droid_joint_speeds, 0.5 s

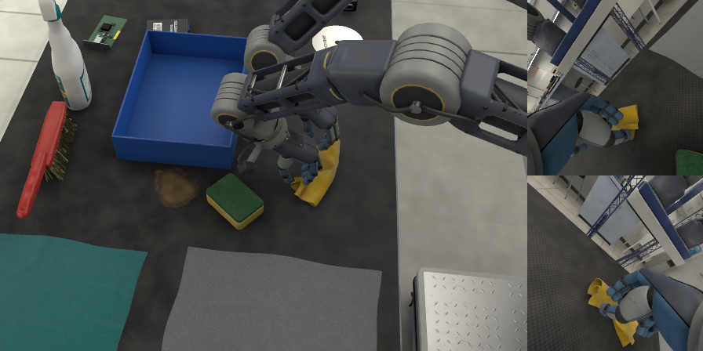R joints 16 67 22 77 -11 75 -158, 663 -149 52, 0 -1 -100, -96 27 0, 15, tips 13 26 105, 18 53 106, 4 53 105, -11 54 102. L joints -13 73 6 57 9 84 -158, 695 -42 52, 0 1 -100, 99 15 0, 18, tips 12 -24 105, 18 -54 105, 4 -55 105, -11 -55 102. Torso joints 666. Camera 698 624 953, 5 -59 -80, -99 -11 1

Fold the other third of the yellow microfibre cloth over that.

[0.00, 0.00, 0.00, 0.01, 0.00, 0.00, 0.00, 0.81, 0.000, 0.000, 0.000, 0.000, 0.000, 0.000, 0.000, 0.000, 0.000, 0.000, 0.000, 0.000, 0.01, 0.00, 0.00, 0.00, 0.00, 0.00, -0.01, 0.78, 0.000, 0.000, 0.000, 0.000, 0.000, 0.000, 0.000, 0.000, 0.000, 0.000, 0.000, 0.000, 0.000]
